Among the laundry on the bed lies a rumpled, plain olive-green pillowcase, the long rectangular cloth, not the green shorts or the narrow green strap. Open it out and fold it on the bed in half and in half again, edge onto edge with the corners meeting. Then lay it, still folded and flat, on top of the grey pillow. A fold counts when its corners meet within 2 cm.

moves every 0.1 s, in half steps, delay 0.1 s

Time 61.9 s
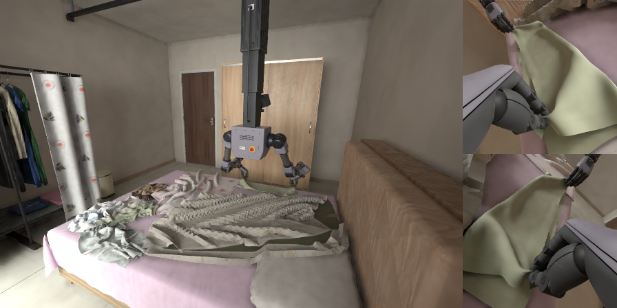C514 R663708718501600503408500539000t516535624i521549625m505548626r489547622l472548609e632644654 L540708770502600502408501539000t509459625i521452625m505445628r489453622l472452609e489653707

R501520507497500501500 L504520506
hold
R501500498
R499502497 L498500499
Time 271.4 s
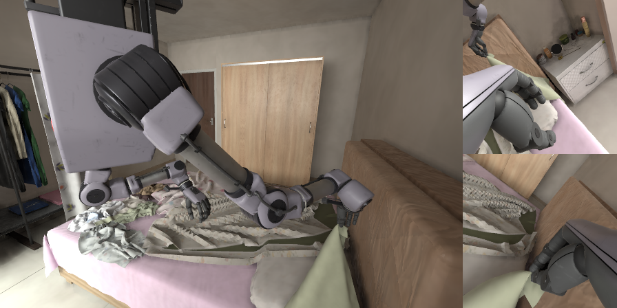C514 R607608416508599514546484587000t513538623i520548625m505550627r489547622l472549610e520557356 L463623443510599487417515554044t515483625i523424625m505424625r487424621l466423609e378577414

R500458500e500460500 L500460500e502460502
R500458500e500458500 L500458500e502460502
R500460500e500458500 L500458500e502458502
R500462500e500458500 L500462500e502460500
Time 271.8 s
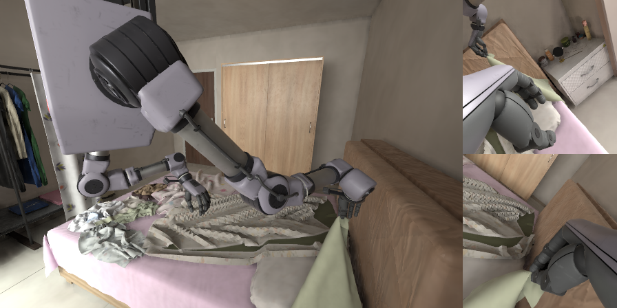C514 R607600416507599514546484587000t513538623i520548625m505550627r489547622l472549610e520548356 L463614443510599487417515554044t515483625i523424625m505424625r487424621l466423609e378568414

R500464500e502458500 L500466500e502460500
R500468500e502458500 L500470500e502460500
R500476500e502466500 L500476500e502468500
R500484500e502478500 L500484500e502480500
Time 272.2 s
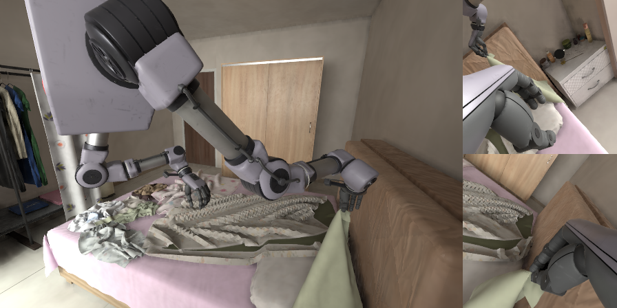C514 R607592415508599514546484587000t513538623i520548625m505550627r489547622l472549610e520538356 L463606443510599487417515554044t515483625i523424625m505424625r487424621l466423609e378558414

R500492500 L500492500
hold
hold
L500498500
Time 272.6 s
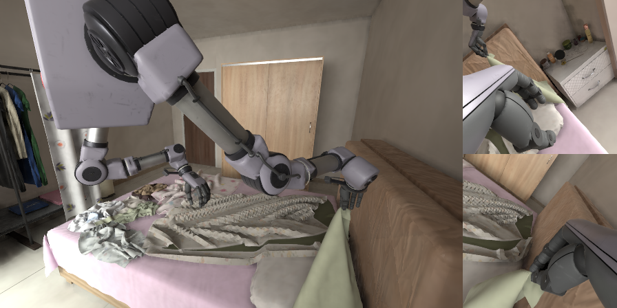C514 R607591416507599514546484587000t513538623i520548625m505550627r489547622l472549610e520537356 L463605443510599487417516554044t515483625i523424625m505424625r487424621l466423609e378557414

R500498500
hold
hold
hold
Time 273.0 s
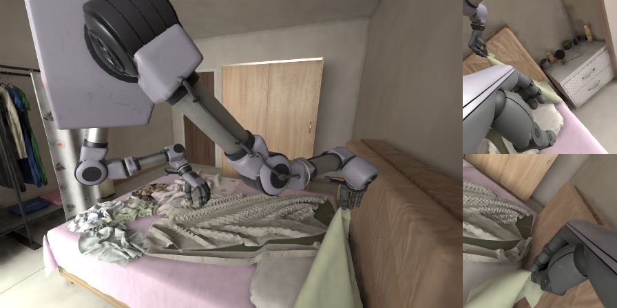C514 R607591416507599514546484587000t513538623i520548625m505550627r489547622l472549610e520537356 L463605443510599487417515554044t515483625i523424625m505424625r487424621l466423609e378557414

hold
hold
hold
hold
R500478502504500498500
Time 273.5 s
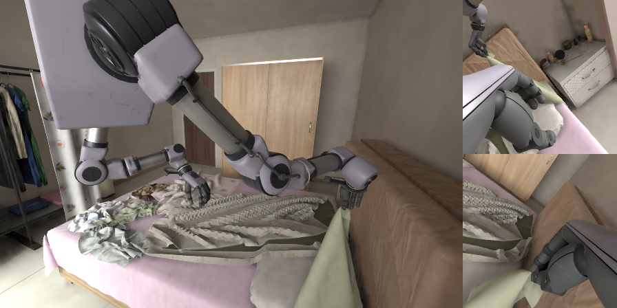C514 R607591416507599514546484587000t513538623i520548625m505550627r489547622l472549610e520537356 L463605443510599487417515554044t515483625i523424625m505424625r487424621l466423609e378557414

R498454504506500498500
R496434502508500496500
R494422502508500496500
R494418502508500496500
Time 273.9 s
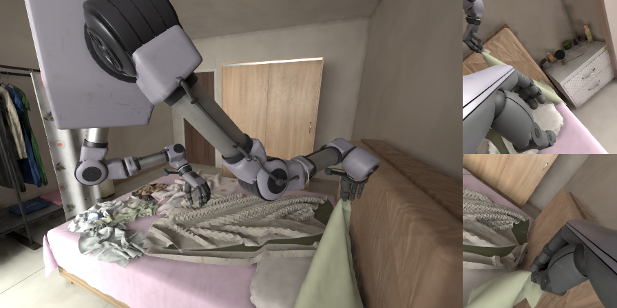C514 R606580416510598518546479586000t513538623i520547625m505550627r489547622l472549610e519539354 L463605443510599487417516554044t515483625i523424625m505424625r487424621l466423609e378557414

R496418504510500496500
R498418502510500496500
R498418500510500496500
R498418502510500494500
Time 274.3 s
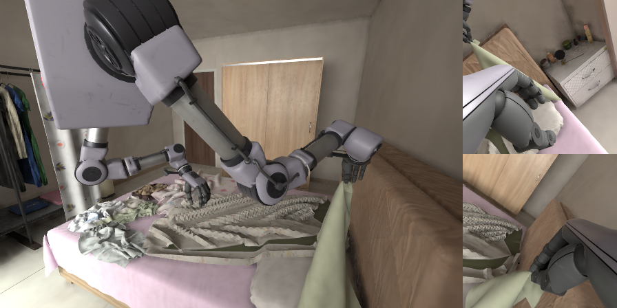C514 R605562417513596525545472585000t513538623i520547625m505550627r489547622l472549610e518540352 L463605443510599487417516554044t515483625i523424625m505424625r487424621l466423609e378557414

R498420502510498494500
R498416504510498496500
R500418504510500496500
R500420504510500496500
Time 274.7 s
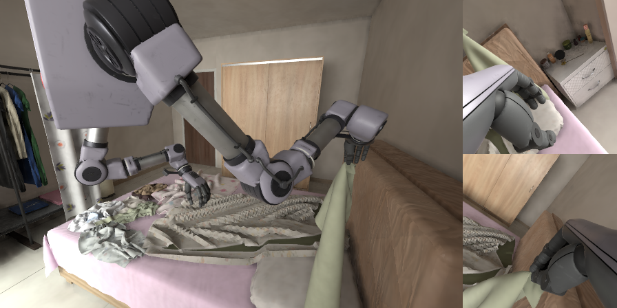C514 R605545418517593532543464583000t513539623i520547625m505550627r489547622l472549610e520539351 L463605443510599487417516554044t515483625i523424625m505424625r487424621l466423609e378557414

R500428502510500496500
R500436500508500496500
R498452500506500496500
R498474502
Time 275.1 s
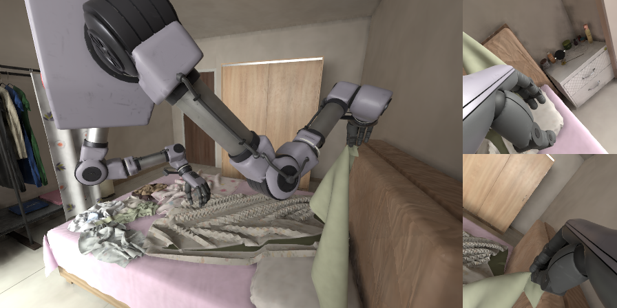C514 R605530418520590538542457580000t513539623i520547625m505550627r489547622l472549610e523537351 L463605443510599487417516554044t515483625i523424625m505424625r487424621l466423609e378557414

hold
hold
hold
hold
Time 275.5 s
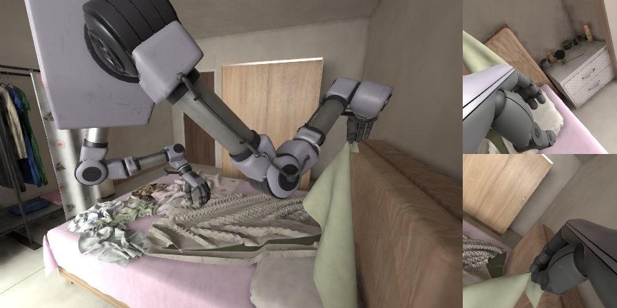C514 R605528418520590539542456580000t513539623i520547625m505550627r489547622l472549610e524536351 L463605443510599487417515554044t515483625i523424625m505424625r487424621l466423609e378557414

hold
B501504498
B503509494
B505514491
